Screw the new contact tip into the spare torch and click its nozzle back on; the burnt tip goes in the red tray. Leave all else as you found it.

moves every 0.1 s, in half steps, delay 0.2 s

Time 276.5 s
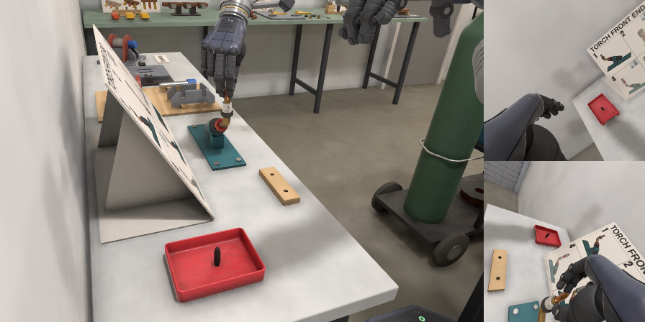C530 R497562430498600491477491403020t515529625i524564625m507565625r490540566l479539560e571516494 L543516350500600500594500533096t515512623i521394624m504394625r487393622l472396602e598532376

R500498498500464500500
R500498500500466500500
R502498500502472500500
R502498500502480500500
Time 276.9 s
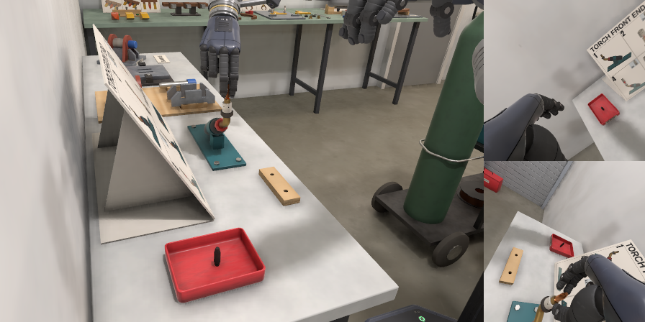C530 R496562430500600491501491400020t515529625i524564625m507565625r490540566l479539560e565516486 L543516350500600500594500533096t515512623i521394624m504394625r487393622l472396602e597532376

R504498497500488500500
hold
hold
hold
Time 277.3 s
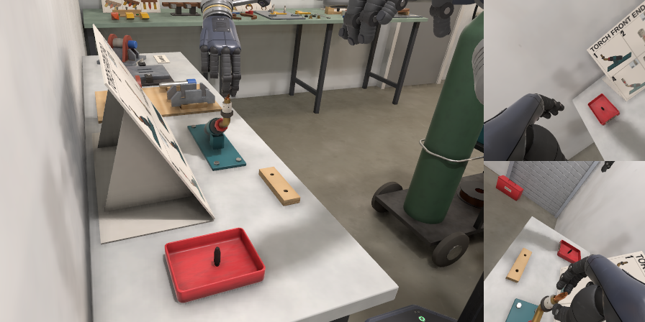C530 R496562430501600491518491402020t515529625i524564625m507565625r490540566l479539560e561516480 L543516350500600500594500533096t515512623i521394624m504394625r487393622l472396602e597532376

Rt500506500i500497501m500495500
R504500497
Rt500506500i500495500m500495500
Rt500506500i500493500m500494500
Rt500505500i500494500m500494500
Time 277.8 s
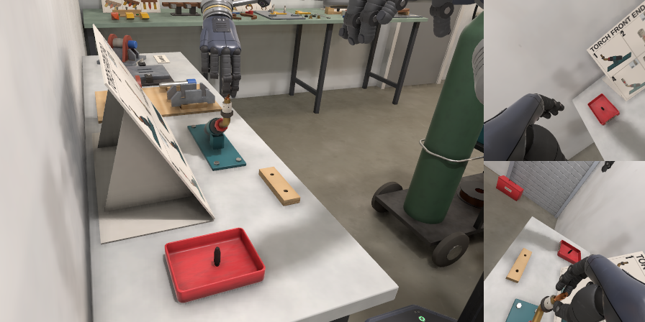C530 R496562430501600491518491402012t515534625i524562626m507561626r490540566l479539560e561516480 L543516350500600500594500533096t515512623i521394624m504394625r487393622l472396602e597532376

Rt500505500i500494500m500494500
Rt500500499i500493499m500499499
Rt501506498i499497499m499497498r500500499l500500499
Rt501511496i499497498m499495497r500500497l500500497
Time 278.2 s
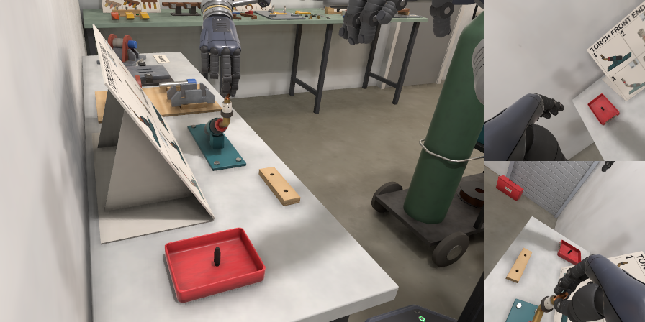C530 R496562430501600491517491402003t515537625i524555626m507556626r490540566l479539560e561516480 L543516350500600500594500533096t515512623i521394624m504394625r487393622l472396602e597532376

Rt501509497i499500499m500496498
Rt501507498r500500497
Rr500500497l501501498
Rt500506498i499498499r500500497l501501498
